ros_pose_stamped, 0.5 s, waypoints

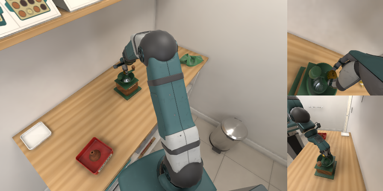R 701 -1 179, 1 0 -100, 100 -2 1, 11, tips 12 28 124, 19 64 125, 6 45 71. Camera 11 145 803, 58 -23 -78, -37 -93 0
pose: {position: {x: 0.7010, y: -0.0009, z: 0.1788}, orientation: {x: 0.715, y: 0.699, z: 0.002, w: 0.003}}
gripper: {position: 0.0110}
thumb: {thumb_x: 0.0116, thumb_y: 0.0282, thumb_z: 0.1243}
index: {index_x: 0.0192, index_y: 0.0639, index_z: 0.1254}
middle: {middle_x: 0.0065, middle_y: 0.0446, middle_z: 0.0709}

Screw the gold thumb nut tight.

pose: {position: {x: 0.7008, y: -0.0008, z: 0.1790}, orientation: {x: 0.715, y: 0.699, z: 0.002, w: 0.002}}
gripper: {position: 0.0180}
thumb: {thumb_x: 0.0171, thumb_y: 0.0235, thumb_z: 0.1243}
index: {index_x: 0.0142, index_y: 0.0699, index_z: 0.1251}
middle: {middle_x: 0.0065, middle_y: 0.0445, middle_z: 0.0709}
